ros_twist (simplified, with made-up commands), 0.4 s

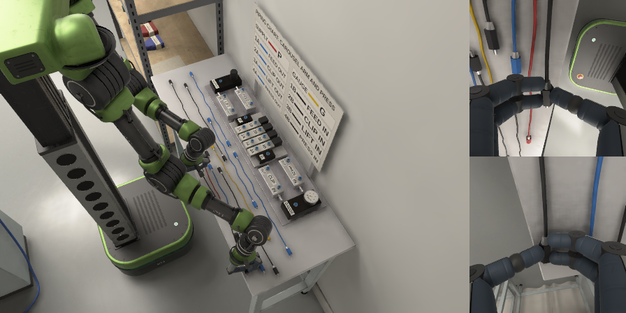R 305 -646 809, 7 -19 -98, 100 -5 9, 3, tips 0 -12 125, 12 8 131, -12 8 131. L 303 -194 836, 21 18 -96, -98 -2 -21, 5, tips 0 10 128, 12 -11 130, -12 -11 131. Base. Camera 108 -947 2105, 24 49 -84, 90 -43 0

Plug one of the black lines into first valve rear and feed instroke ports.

right_twist: {linear: {x: 0.000, y: 0.000, z: -0.002}, angular: {x: 0.00, y: 0.02, z: 0.00}}
right_gripper: {position: 0.000}
right_thumb: {thumb_x: 0.000, thumb_y: 0.000, thumb_z: 0.000}
right_index: {index_x: 0.000, index_y: 0.000, index_z: 0.000}
right_middle: {middle_x: 0.000, middle_y: 0.000, middle_z: 0.000}
left_twist: {linear: {x: 0.000, y: 0.000, z: 0.000}, angular: {x: 0.00, y: 0.00, z: 0.00}}
left_gripper: {position: 0.000}
left_thumb: {thumb_x: 0.000, thumb_y: -0.004, thumb_z: -0.004}
left_index: {index_x: 0.000, index_y: 0.005, index_z: -0.001}
left_middle: {middle_x: 0.000, middle_y: 0.005, middle_z: -0.002}
cmd_vel: {linear: {x: 0.000, y: 0.000}, angular: {z: 0.000}}
